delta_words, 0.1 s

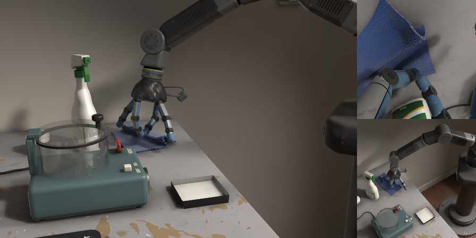R -104 374 1119, -16 97 -20, -62 -26 -74, 0, tips 0 -5 146, 100 0 139, 0 9 146, -100 0 139. Camera 1145, 0 29 96, 100 1 0

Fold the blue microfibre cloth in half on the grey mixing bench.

R up 1 tipaway 0t500502499i501500499m500497499r499500499
